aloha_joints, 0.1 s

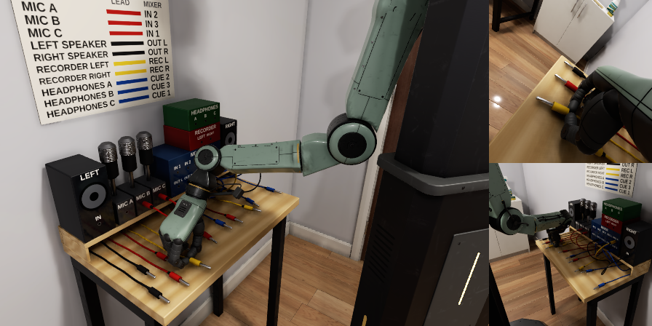R joints -61 4 77 37 -70 -78, 176 430 0, 0 0 -100, -64 77 0, 0, tips 23 46 128, 26 66 130, 8 52 78, -14 50 69. Torso joints 789. Base. Camera -464 469 539, 88 -25 -39, -27 -96 2
[-1.070, 0.068, 1.342, 0.641, -1.216, -1.360, 0.00, 0.023, 0.046, 0.128, 0.026, 0.066, 0.130, 0.008, 0.052, 0.078, -0.014, 0.050, 0.069, 0.789, 0.000, 0.000, 0.000]

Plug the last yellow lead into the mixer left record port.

[-1.098, 0.005, 1.464, 0.586, -1.213, -1.232, 0.00, 0.024, 0.053, 0.124, 0.027, 0.058, 0.126, 0.008, 0.053, 0.077, -0.014, 0.050, 0.068, 0.789, 0.000, 0.000, 0.000]
